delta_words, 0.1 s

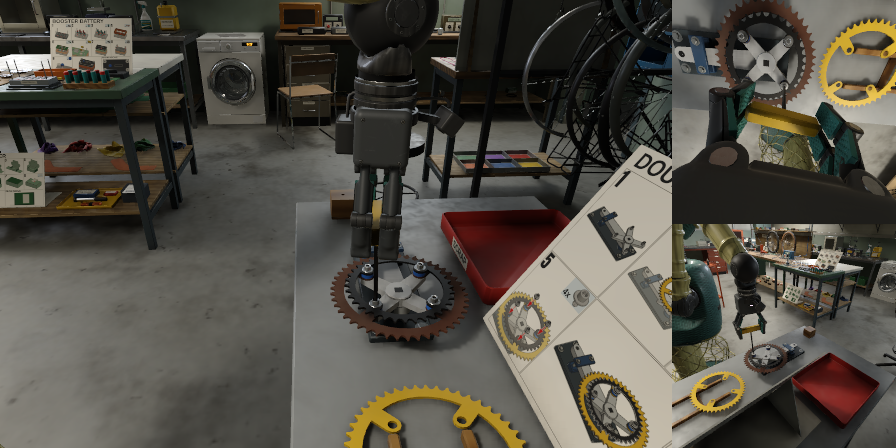R 49 253 448, -1 100 0, -13 -1 -99, 78. Base. Camera 1312, 0 48 87, 100 0 0

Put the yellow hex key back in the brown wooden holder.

R away 1 cw 4 tipright 1 close 10
